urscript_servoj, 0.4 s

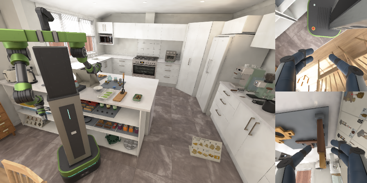R joints 34 40 55 18 -45 -152, 739 -547 1055, 49 35 -80, -58 81 0, 50, tips 0 -34 146, 12 33 146, -12 33 147. L joints -4 -51 116 3 -105 4, 37 219 834, 0 0 -100, -100 0 0, 40, tips 0 29 145, 12 -28 146, -12 -28 146. Torso joints 761. Base. Camera -1274 -5 1675, 73 -53 -44, -57 -82 4
servoj([0.5984, 0.6961, 0.9670, 0.3062, -0.7892, -2.6611]) # right
rq_move(154) # right
set_thumb([0.000, -0.034, 0.146]) # right
set_index([0.012, 0.033, 0.146]) # right
set_middle([-0.012, 0.033, 0.147]) # right
servoj([-0.0693, -0.8857, 2.0190, 0.0454, -1.8309, 0.0687]) # left
rq_move(175) # left
set_thumb([0.000, 0.029, 0.145]) # left
set_index([0.012, -0.028, 0.146]) # left
set_middle([-0.012, -0.028, 0.146]) # left
set_torso([0.761])
set_base([0.000, 0.000, 0.0000])

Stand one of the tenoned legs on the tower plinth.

servoj([0.5983, 0.6933, 0.9369, 0.3147, -0.7553, -2.6746]) # right
rq_move(157) # right
set_thumb([0.000, -0.032, 0.146]) # right
set_index([0.012, 0.031, 0.146]) # right
set_middle([-0.012, 0.031, 0.147]) # right
servoj([-0.0700, -0.8864, 2.0191, 0.0457, -1.8300, 0.0694]) # left
rq_move(174) # left
set_index([0.012, -0.027, 0.147]) # left
set_middle([-0.012, -0.027, 0.147]) # left
set_base([0.000, 0.000, -0.0001])
